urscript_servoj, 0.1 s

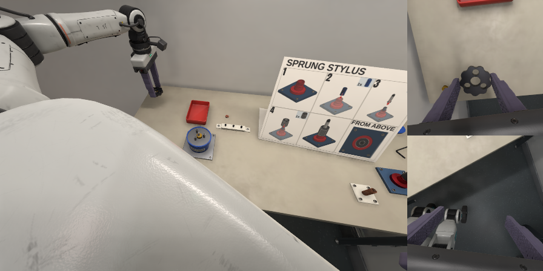R joints -18 117 27 132 -66 78 -126, 319 -299 179, 0 0 -100, -7 -100 0, 128. L joints 111 82 -117 80 -86 84 -58, 410 577 84, 0 0 -100, -83 -56 0, 64. Torso joints 382. Base. Head 40 54. Camera 126 48 491, 45 38 -81, 65 -76 0
servoj([-0.3224, 2.0445, 0.4734, 2.2955, -1.1573, 1.3590, -2.2007]) # right
rq_move(0) # right
servoj([1.9398, 1.4238, -2.0427, 1.4044, -1.5033, 1.4733, -1.0155]) # left
rq_move(128) # left
set_torso([0.382])
set_base([0.000, 0.000, 0.0000])
set_head([0.7011, 0.9388])

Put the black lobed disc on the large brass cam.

servoj([-0.3211, 2.0424, 0.4722, 2.2961, -1.1583, 1.3596, -2.2011]) # right
servoj([1.9446, 1.4312, -2.0370, 1.4336, -1.5099, 1.4814, -0.9924]) # left
rq_move(148) # left
set_base([0.000, 0.000, -0.0004])
set_head([0.6999, 0.9386])
